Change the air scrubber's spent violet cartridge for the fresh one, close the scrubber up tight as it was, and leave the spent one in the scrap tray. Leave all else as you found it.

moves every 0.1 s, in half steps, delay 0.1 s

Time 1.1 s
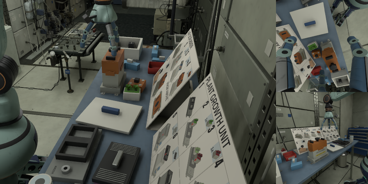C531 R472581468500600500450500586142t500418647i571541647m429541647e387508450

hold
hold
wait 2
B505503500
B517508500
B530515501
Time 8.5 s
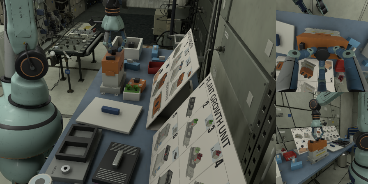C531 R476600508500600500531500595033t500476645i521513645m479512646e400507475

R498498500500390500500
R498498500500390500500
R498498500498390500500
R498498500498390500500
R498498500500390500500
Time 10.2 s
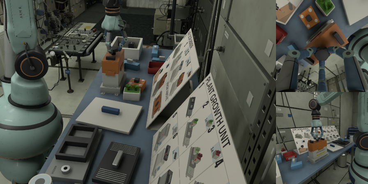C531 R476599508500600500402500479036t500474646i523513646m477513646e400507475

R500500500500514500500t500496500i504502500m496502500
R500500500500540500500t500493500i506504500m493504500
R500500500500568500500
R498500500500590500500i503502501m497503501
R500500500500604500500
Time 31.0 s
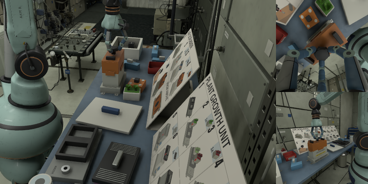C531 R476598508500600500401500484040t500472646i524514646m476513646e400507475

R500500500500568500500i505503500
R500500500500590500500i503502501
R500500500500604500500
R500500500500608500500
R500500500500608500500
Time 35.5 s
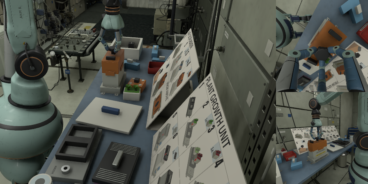C531 R476599508500600500595500530033t500476646i521513646m479512646e400507475

R498498500500388500500
R498498500500390500500
R498498500500392500500
R498498500500390498500
R498498500500388498500
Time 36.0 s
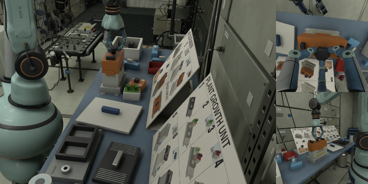C531 R476598508500600500532499595033t500476646i521513646m479512646e400507475

R498498500498390500500
R498498500498390500500
R498498500500392500500
R498498500500408500500
R498498500500432500500i475482485m528486484
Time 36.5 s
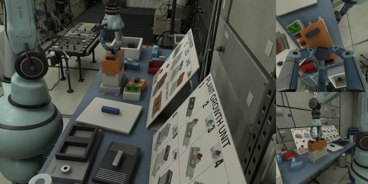C531 R476598508500600500438500579033t500476646i521513646m479512646e400507475

R498496500500462500500
R498496500
R498496500500498500500
hold
Ri473484484m526485485
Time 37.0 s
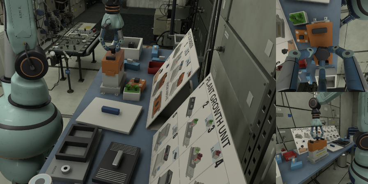C531 R476598508500600500426500567033t500476646i522512646m480512646e399507475

hold
R500498498
R500486500
R502470502
R520458513
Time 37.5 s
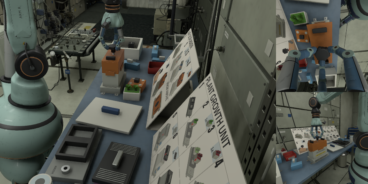C531 R476594508500600500426500567033t500476646i522512646m480512646e399507475

R544458528
R569482545
R580512554500502500500
R578538556
R572554555
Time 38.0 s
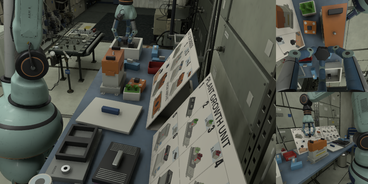C531 R494593520500600500426500568033t500476646i522512646m480512646e417510483

R563570548
R554582541
R541590533
R529600524
R520604515
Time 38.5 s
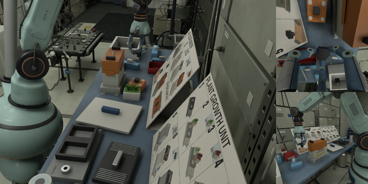C531 R507619531500600500426500568033t500476646i522512646m480512646e436518493

R512602511
R505588505
R502570502i472485483m525484485
R500544500
R500524500
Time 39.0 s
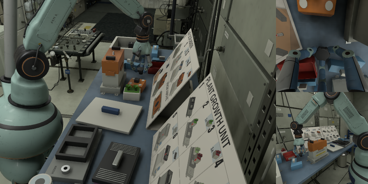C531 R508637532500600500426500568033t500476646i521512646m479512646e445524498

R500512500
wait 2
Rt500516493i479488489m520488489
Rt500506498i493496497m507496497
Rt500499500i501500500m499500500
Rt500497500i503501500m498501500
Rt500495500i504502500m496502500
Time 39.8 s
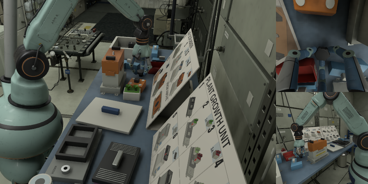C531 R508638532500600500426500568037t500473647i523514646m477513647e446524498

Rt500483500i515508500m485509500
Rt500472500i524514500m474515499
Rt500466500i530517500m469518500
Rt500474500i524514500m476514500
hold
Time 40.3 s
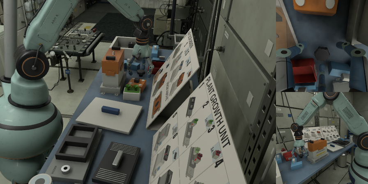C531 R508638532500600500426500568114t500434647i556532647m444532647e446524498

hold
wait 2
Ri501501499
hold
hold
R500496500
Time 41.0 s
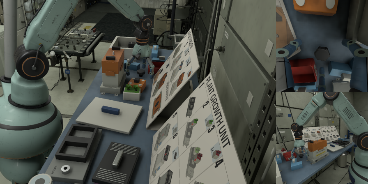C531 R508638532500600500426500568120t500432647i558533647m441534647e446524498

R498484500i502501500
R498468500i501501500
R500444500
R500420500
R500406498
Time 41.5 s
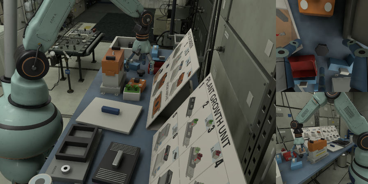C531 R508629532501600500426500568120t500432647i559534647m441534647e441520495

R500400498
R498398498498504500500
R496400497498512502500
R486416488500536502500
R477436477500564500500
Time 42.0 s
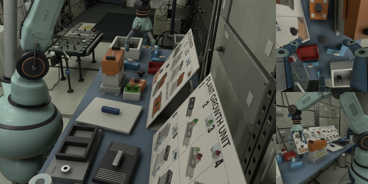C531 R508601531500600500432500573121t500432647i559534647m441534647e432515491

R470460472500578500500
R470480472500582502500
R470490470500584502500
R470496470500584500500
R468500472500584500500
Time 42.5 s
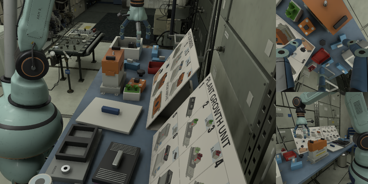C531 R499593522501600500508500600121t500432647i559534647m441534647e421511485

R468502472500584502500
R468502472500584502500
R468500472500584502500
R468502472500584500500
R468504472500582500500
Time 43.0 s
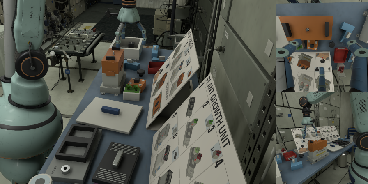C531 R491593515500600500572499569121t500432647i559534647m441534647e412508480

R468510472500582502500
R468518474500582502500
R469538476500578500500
R473554481500566500500
R484554488500540500500
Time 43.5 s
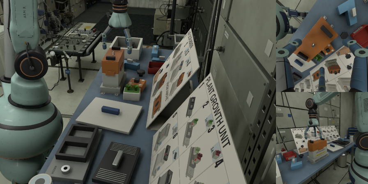C531 R482600508501600500600499501121t500432647i559535647m441534647e405507478

R495548495500516500500
R500534498
R500518500
R500508500500500500500
hold
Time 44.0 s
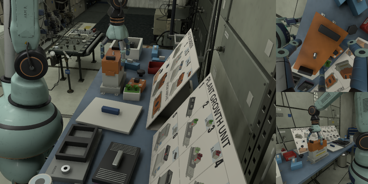C531 R481609507501600500599500488121t500432647i559534647m441534647e407508479

hold
hold
Rt500512500i490494500m509495500
hold
Ri490494500m509495499
Rt500494500i490494500m509495500
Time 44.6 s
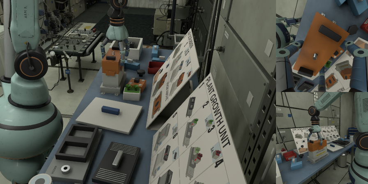C531 R481610507500600500599500488100t500440647i549528647m450529647e407508479

Ri490494500m510494500
Ri490494500m510494500
Rt500505500i498498500m502499500
Rt500513500i493496499m507496499
Rt500519499i487492497m513492497
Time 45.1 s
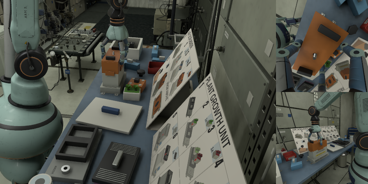C531 R481610507500600500599500488088t500439647i540523646m459524647e407508479

Rt500519499i483489496m517489496
R500490500
R500476500i492489498m508489498
R500452500i495488498m504489499
R498424500i496487498m503488499
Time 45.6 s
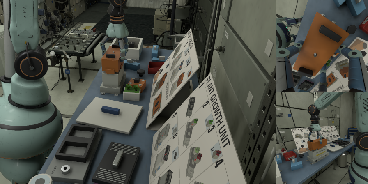C531 R481604507501600500599499488076t500441647i531523645m468524645e405507478

R499408504
R498400514
R493426541i497487498m503488498
R488468578
R485504599i498486498m502488498
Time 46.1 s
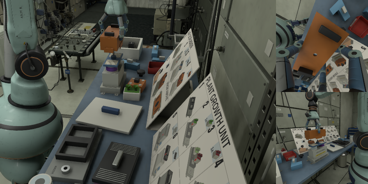C531 R479584519501600500599499488076t500440647i531522645m468523646e403507475

R482516607500498502500
R480522606
R477528602i499487499m500488499
R476542594
R477562584
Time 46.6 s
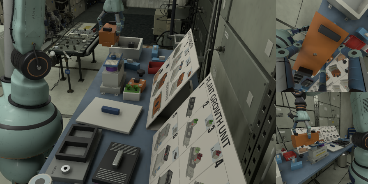C531 R473591544500600499599499489076t500439646i532522646m468522646e415509482

R480582565i500486498m499487499
R488596544
R495604525
R497610510
R498600502
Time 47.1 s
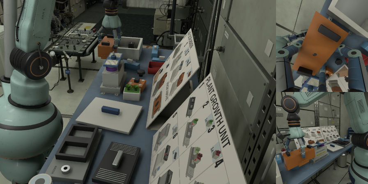C531 R470617555500600499599500489076t500439646i531521646m467521646e424513493

R500582498
R500560498
R500538498
R500518500
R500506500
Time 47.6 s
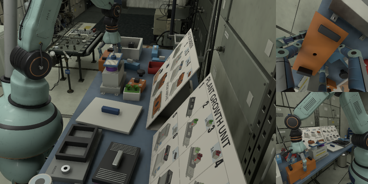C531 R470631555500600500599500489076t500439646i531521646m467521646e428516499

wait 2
Rt500510500i499496499m501496499
Rt500501500i500500501m501500500
R500500498t500498500i502501500m498501500
R500496500t500496500i504501500m496502500
R500486500t500491500i516507500m484507501
R500472500t500487500i528513500m473513500
R500454498t500491500i522511500m479510500
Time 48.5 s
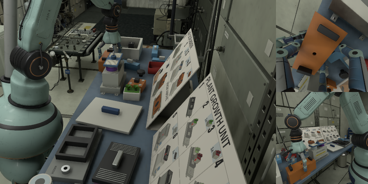C531 R470628555500600500599500489104t500428646i545528647m454528647e427515497

R500444500t500501501i513506500
R500462500t500508501i503501500m497501500
R500486500t500508500
hold
hold
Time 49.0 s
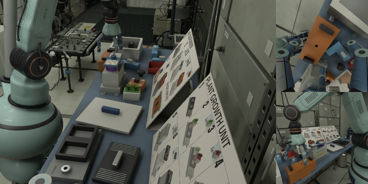C531 R470620555500600500599500489119t500432647i558534647m442534647e425514494

R500486498t500506500i495497500m505497500
R499468496t500511500i490494500m510494500
R504446481i490494500m510494500
R507432461t500507500i490494500m510494500
R512438436t500505500i490494500m510494500
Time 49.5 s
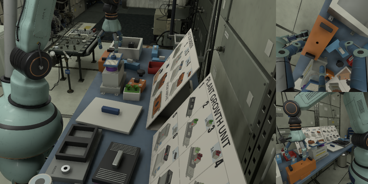C531 R471610551500600500599500489095t500443646i547528647m452528647e420511488

R515450415t500505500i490494500m510494500
R513462403t500506500i490494500m510494500
R513468399t500508500i490494500m510494500
R510472398t500511500i490494500m510494500
R509478400t500512500i490494500m510494500
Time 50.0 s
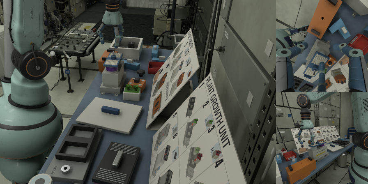C531 R475599525500600501599500489065t500454646i533519647m467519647e407508476

R507500404t500512500i496497500m505497500
R505526419t500512500i496498500m504498500
R504542451t500503500i495497499m505497499
R502548482t500503500i498499500m501499500
R501538496t500504499i495497498m505497498
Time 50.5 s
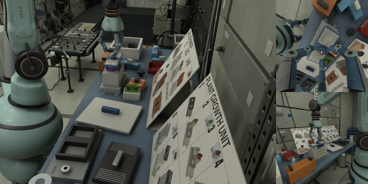C531 R476604508500600501599500489045t500467647i525514646m475515646e402507476

R500520500t500510497i491495496m510494496
R500508500t500501500i502501500m499501500
Rt500498501
hold
Rm497502501
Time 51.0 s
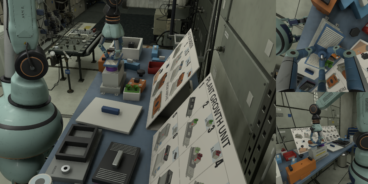C531 R476608508500600500599500489041t500471646i524514646m476514646e403507476

Rt500505501i496498501m504498501
Rt500511501i491495501m509494501
Rt500512500i490494500m510494500
Rt500506500i492495500
Rt500507498i492496497m508496497
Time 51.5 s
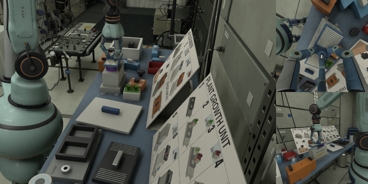C531 R476608508500600500599500489024t500481647i518510647m483510647e403507476

Rt500511495i488493493m513493493
R500498500t500514493i484491490m517490490
R500486500t500509496i490494495m511494494
R500470500
R498444500t500508497i491495496
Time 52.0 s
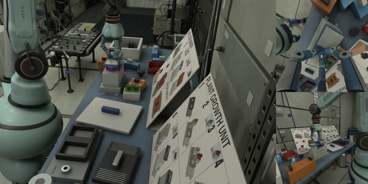C531 R476605508500600500599500489017t500484646i515508646m485509646e402507476

R499426506i490495495
R493440537t500509496i489495494m511493494
R489468572t500510495i487494493m513492493
R486496593t500511494i486493492m514491492
R483514599t500512494i486492492m515491491
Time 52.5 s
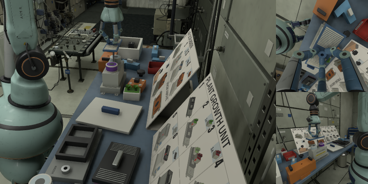C531 R474592518500600500599500489017t500484646i514508645m485509646e404507474

R481522599
R479524602
R477532598
R476544590
R480562573
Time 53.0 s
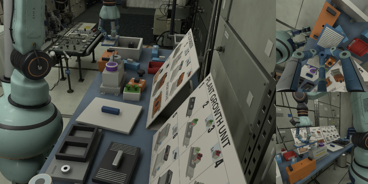C531 R468601548500600499599500489017t500484646i514508645m486509646e416509483

R485578554
R490576532
R496564513
R498544502
R500526500
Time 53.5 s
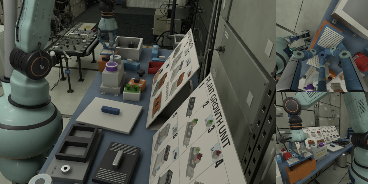C531 R465617555500600499599500489017t500484646i514508645m486509646e422512492

R500512500t500509496i488495494m513492494
Rt500507497i490496496m510494495
hold
Rt500508496i488495494m512493493
R500500500t500510496i486494493m514492493
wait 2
Rm514491492
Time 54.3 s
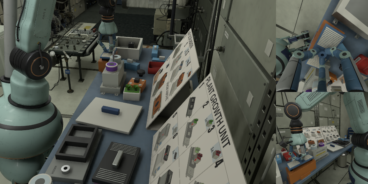C531 R465619555500600500599500489019t500484646i515509646m485510646e423513492

Rt500508496i488494494m512493493
Rt500503499i495497498m505497498
R500502500t500499500i501500500m499500500
Rt500497500i502502500m498501500
Rt500495500i504503500m496502500
Rt500484500i513507500m487507500
Rt500474500i524514500m476514500
Rt500471499i526514499m474514499
Rt500483499i522512498m478512498
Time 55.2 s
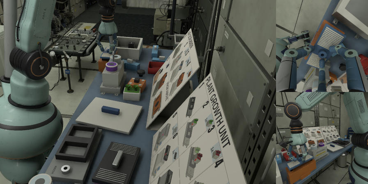C531 R465619555500600500599500489074t500455646i539523646m462522646e422513492

Rt500498500i514508498m485508498
Rt500505501i501500500m492504499
Ri492495502m506497502
Ri490494502m510494502
Ri492495502m511494502
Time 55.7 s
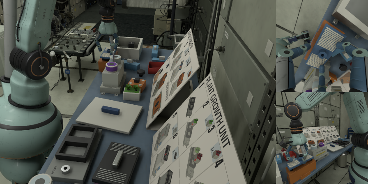C531 R465619556500600500599500489075t500457646i540523646m459523646e422513492

Rt500501500i493496501
hold
Ri495498500
Rm502499500
R498500500m502499500
R500490498
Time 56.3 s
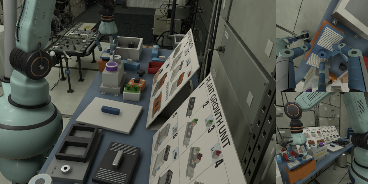C531 R465619555500600500599500489066t500458646i534520647m464521647e422512492

R500476498i499500500
R502454488500504500500i502501500m499500500
R507436475500508500500
R511434450500512500500
R517444429498518500500
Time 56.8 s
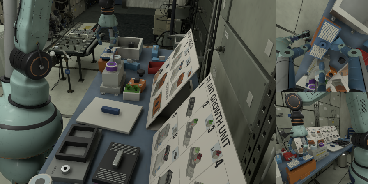C531 R467604547500600500598500482067t500458646i535521647m463521647e417510485

R519458413498522500500i501500500
R520474407498524500500
R517480403498526500500
R515482401498526500500
R513484401498526500500
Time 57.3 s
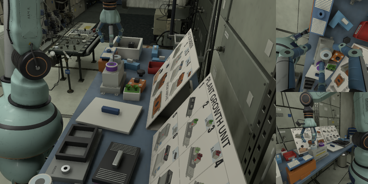C531 R472598524500600501592500461068t500458646i536521647m463521647e405507474

R513488399498526500500
R511508404498524500500
R508532410498522498500
R505558431498518498500
R504576455498512500500
